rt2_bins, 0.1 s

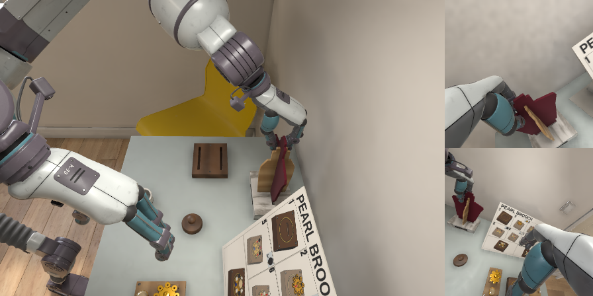R 601 23 298, 0 0 -100, 100 0 0, 119, tips 21 -13 152, 30 130 154, 6 130 155. L 808 386 190, 2 -1 -100, -97 -25 -2, 0, tips 21 -46 152, 29 -67 154, 7 -66 154. Camera 800 -136 710, -18 66 -73, 96 29 2

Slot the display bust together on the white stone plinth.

0 128 128 128 128 128 128 0 128 128 128 128 128 128 128 128 128 128 128 127 128 128 128 255 128 128 128 128 128 128 128 128 128
